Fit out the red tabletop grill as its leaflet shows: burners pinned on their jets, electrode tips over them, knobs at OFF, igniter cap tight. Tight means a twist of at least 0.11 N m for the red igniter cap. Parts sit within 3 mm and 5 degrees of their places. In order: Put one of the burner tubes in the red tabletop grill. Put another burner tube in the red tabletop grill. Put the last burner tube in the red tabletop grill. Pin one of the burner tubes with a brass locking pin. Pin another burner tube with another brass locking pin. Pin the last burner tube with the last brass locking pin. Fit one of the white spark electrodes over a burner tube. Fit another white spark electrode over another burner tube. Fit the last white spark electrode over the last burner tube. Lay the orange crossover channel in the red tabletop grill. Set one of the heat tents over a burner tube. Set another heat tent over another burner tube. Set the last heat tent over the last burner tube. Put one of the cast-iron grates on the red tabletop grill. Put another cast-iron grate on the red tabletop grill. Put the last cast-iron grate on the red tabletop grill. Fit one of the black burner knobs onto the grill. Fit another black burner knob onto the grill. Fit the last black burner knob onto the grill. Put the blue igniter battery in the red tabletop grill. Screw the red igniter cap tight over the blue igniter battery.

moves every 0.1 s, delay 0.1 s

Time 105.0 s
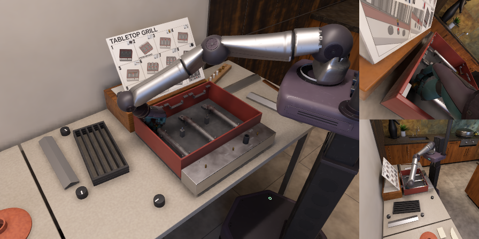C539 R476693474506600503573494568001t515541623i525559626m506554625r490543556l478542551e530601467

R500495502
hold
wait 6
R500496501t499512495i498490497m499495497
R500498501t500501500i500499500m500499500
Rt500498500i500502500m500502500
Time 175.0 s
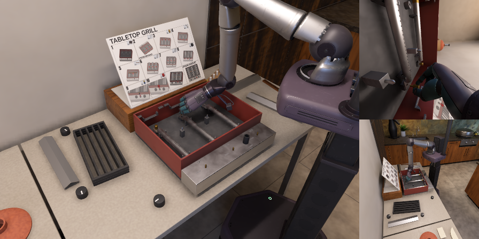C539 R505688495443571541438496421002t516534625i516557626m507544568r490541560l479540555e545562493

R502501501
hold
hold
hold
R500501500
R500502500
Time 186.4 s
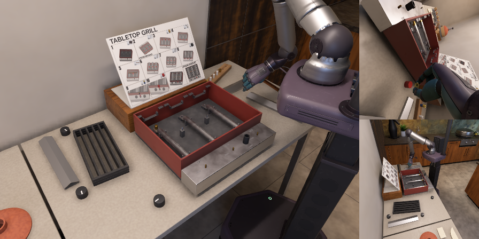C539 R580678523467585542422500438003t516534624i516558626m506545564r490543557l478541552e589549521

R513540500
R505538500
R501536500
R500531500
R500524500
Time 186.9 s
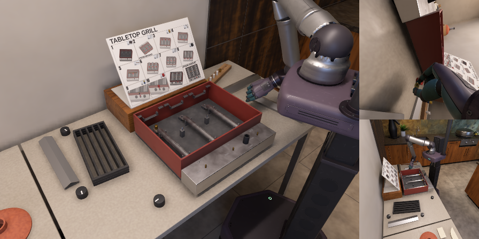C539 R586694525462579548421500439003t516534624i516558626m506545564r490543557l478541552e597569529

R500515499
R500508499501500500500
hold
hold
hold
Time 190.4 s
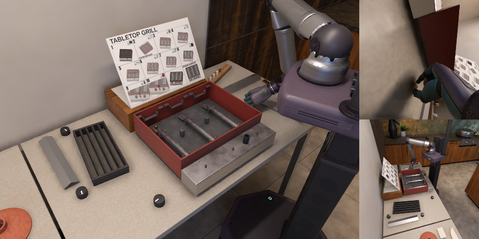C539 R585702524462579549421500439007t515531624i516562626m507543569r490541562l478539556e598577531

Rm500500502r500500502
Rm500501502r500500502l500500502
hold
R501498498t500494500i500506500r500499501
R501494498m500501502
R501492498497500498500r500499501
R500492500492500494500
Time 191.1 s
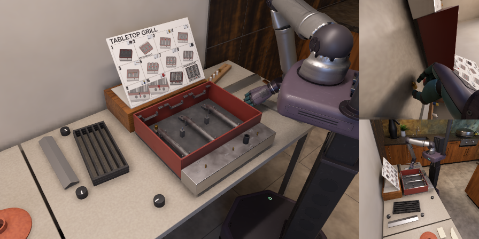C539 R586702524462579549421500439014t515526625i516567626m507543574r490541565l479539560e598577531

R499495501487500490500
R498496502484500487500
R498498502482500486500
R498497503482500485500
R499498503482500485500
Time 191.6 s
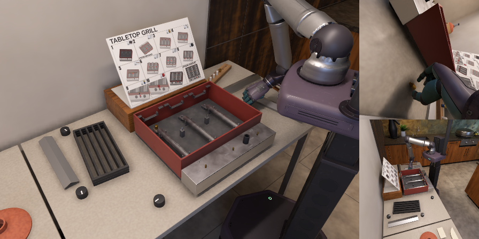C539 R585701524476592530421500439016t515525624i516568626m507544575r490540566l479539560e587569527

R498498503482500485500
R498498503482501486500
R498499503482500486500
R498499503482500486500
R498499503482500485500
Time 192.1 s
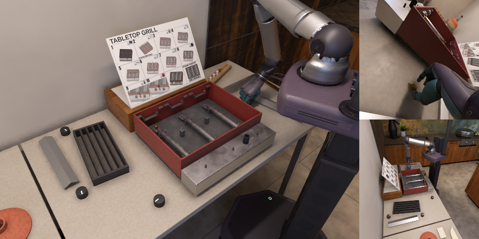C539 R585700525495600505421499438016t515525624i516568626m507544575r490540566l479539560e576570522

R498499503482500485500
R498500503482500485500
R498501502482500486500
R498501502483500486500
R498501502482500486500
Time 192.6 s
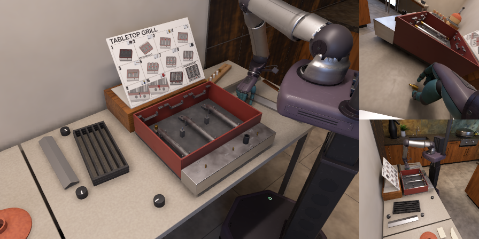C539 R585700525513598483421500438016t515525624i516568626m507544575r490540566l479539560e569575520

R498501502482500485500
R499502502482500486500
R499502502483500486500
R499503502484500487500t500501500i499499500
R499503502484500487500
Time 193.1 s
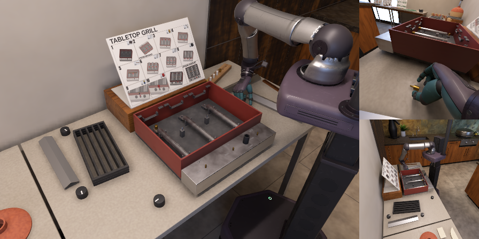C539 R585701525533584458421500438016t515525624i515568626m507544575r490540566l479539560e566590518

R498503501486500489500
R499502500488500490500
R499502500492500493500
R500501500495500496500
R500501500497500498500
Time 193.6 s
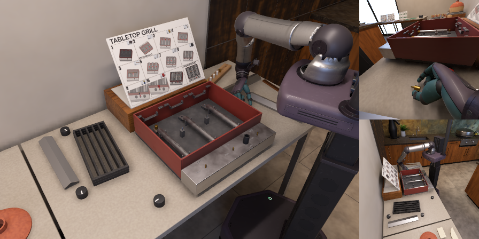C539 R585701525543572446421500438015t515526624i515568626m507544575r490540566l479539560e568599519

hold
hold
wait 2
R500501499t500501500i500498500
R500503499i500497500
R500505500t500506499i501493499m500500498r500500499l500500499
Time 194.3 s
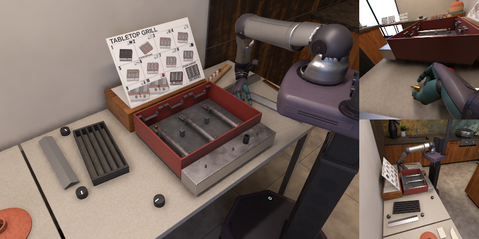C539 R585702526543571444421500438014t515527624i515567626m507544575r490540566l479539560e569601519

R500505500t500501500i500498500m499500500r501500500l501500500
R500504500t500501500
Rr500500501l500500501
R500501499i500501500
R500501499
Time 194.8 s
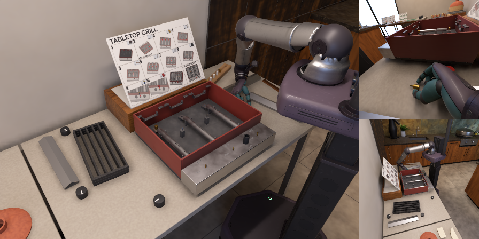C539 R584704526543571444421500439010t515529624i515564626m506544575r490540566l479539560e569603519

hold
hold
Rt499501500
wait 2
R501501499t499503499i500496499m500500499r500500499l500500499
Rt500508498i501492498m500500497r500500497l500500498
Ri501492498l501500497
Rm500500497r500500497
Rt498497501i499505501m500500502r500500502l500500501
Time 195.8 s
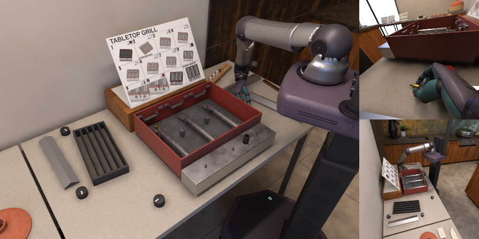C539 R584704526543571444421500438003t517533623i516559624m506544572r490540564l479539558e569603519

Ri499506501m500500502r500500502l500500502
Rt497496501
Rt497496501i498505501m500500501r500500501
hold
Rt497496501
Rt498503501i500497501
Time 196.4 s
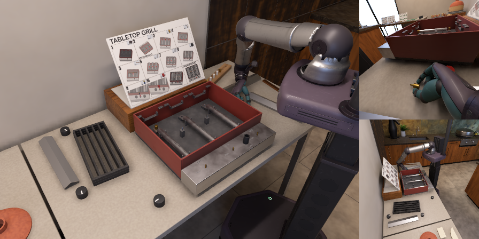C539 R584704526543571444421500439007t516532624i515563625m506544574r490540566l479539559e569603519

Rt499504500i501496500
Rt499505500i501495500
Rt499507499i501492499
Rt499505500i500499500
Rt498506498i500495498m500500499r500500499
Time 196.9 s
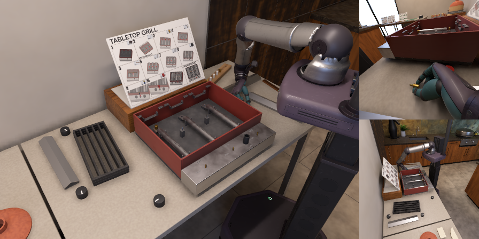C539 R584704526543571444421500438003t517534625i516559626m506544574r490540566l479539559e569603519

Rt499509497i501493497m500500497r500500497l500500498
Ri501492497
Rt499510497i502491498m500500497r500500497l501500497
R501498499m500500497r500500497l501501497
R501495499m500500497
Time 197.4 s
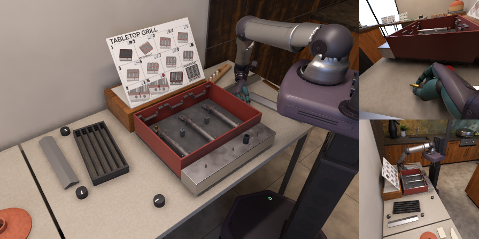C539 R584704526543571444421500438002t517535625i516558626m506544571r490540562l479539556e569603519

R500493499m500500497r500500497l500500498
R500491499t500507498i500494498m500500497r500501498l500500498
R500492499t501506498l500501499
R501493499m500500499
Rr500501501
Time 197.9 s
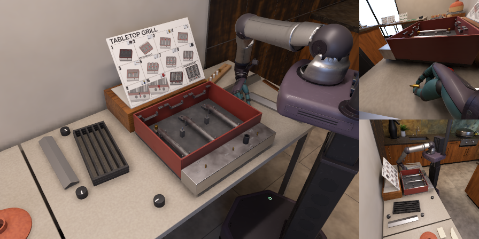C539 R584701526543571444421500439002t515534625i516559626m506544567r490541559l479540554e568601519

Rm500500501l500500501
hold
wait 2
R500487499503500502500e497482501
R501475498505500504500
R500464497507500506500
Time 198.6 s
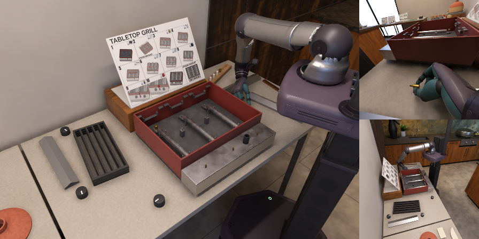C539 R585700526543571444421500439002t515534625i516559626m506544568r490542560l479540555e568599519

R501462495508500506500
R501461496508500506500
R500461496508500506500
R500461495508500506500
R499462494508500506500
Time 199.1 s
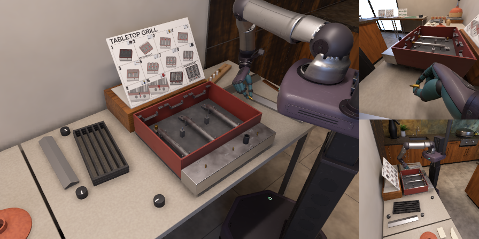C539 R584685525536581454421500439002t515534625i516559626m506544568r490542560l479540555e563576516

R492465491510500508500
R483469489512500510500
R476472487513500511500
R473474486514500511500
R473475485514500511500
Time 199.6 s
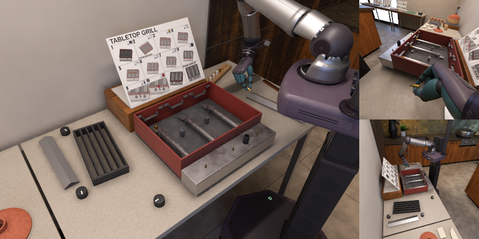C539 R579673523527590465421500439002t515534625i516559626m506544568r490542560l479540555e560561510

R474476485514500511500
R474476485514500512500e504456473
R473477485514500512500
R468484480514500511500
R462493475513500511500
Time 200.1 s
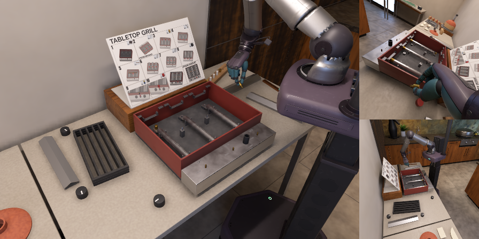C539 R566663517510598486421500439002t515534625i516559626m506544568r490542560l479540555e560540497

R459500470513500510500
R458502469513500510500
R457502469513500510500
R457502469513500510500
R457502469513500511500
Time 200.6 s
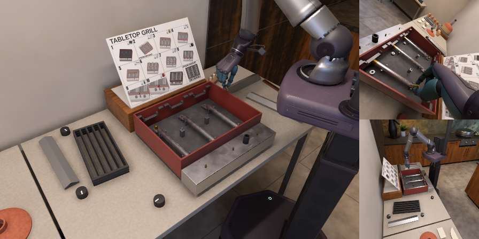C539 R549663507497600505421500439002t515534625i516559626m506544568r490542560l479540555e558532486

R458503470513500511500
R458503470512500511500
R461506472512500510500t502507499
R472515479t502508498i501493497r500500499
R485525488505500504500t502509498i501492497m500500499l500500499
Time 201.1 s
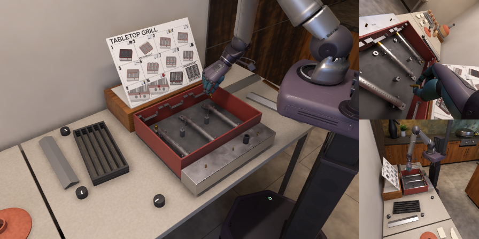C539 R532664497484597520421500439002t516534625i516558626m506544568r490542560l479540555e556530479

R496533496i501491497m500500498r500500498l500500498
R500536500t501507498i501494498
R501538501i501495499m500499500r499500500l501500500
R501537500r500500501l500500501e481538510
R501531499t500506498e484532507
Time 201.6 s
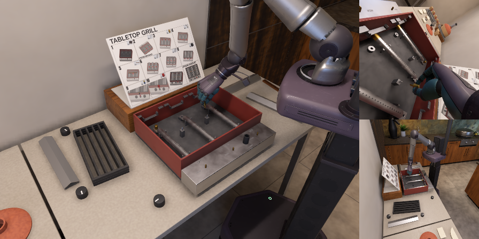C539 R528676494481595524421500439002t517535625i516558626m506544566r490542559l479540553e548541482

R501523499i501493498m500500501r500500501l500500501
R501515499
R501510499
R501506499
R501503499
